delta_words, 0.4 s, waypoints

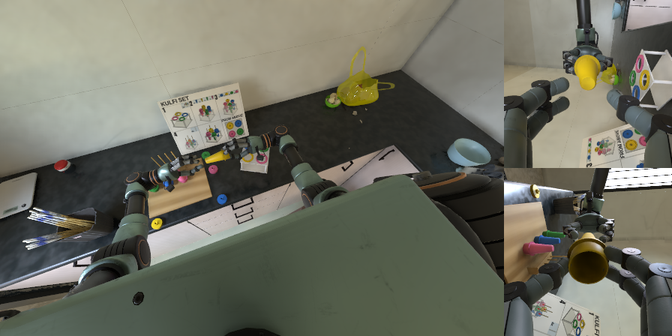R -98 578 383, -94 9 -32, -8 -100 -3, 33, tips 0 -27 145, 12 24 147, -12 24 147. L -221 588 341, 94 -7 34, 7 100 2, 40, tips 0 29 146, 12 -28 147, -12 -28 147. Base. Head -20 61. Camera 832, 0 88 48, 100 0 0

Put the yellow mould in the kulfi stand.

R right 30 down 8 away 30 tipaway 8 ccw 1 tipright 21 close 15t500511497i500491498m500491498 L left 50 down 10 away 11 tipnear 8 tipleft 24 close 1t500499500i500501500m500501500 B500500500
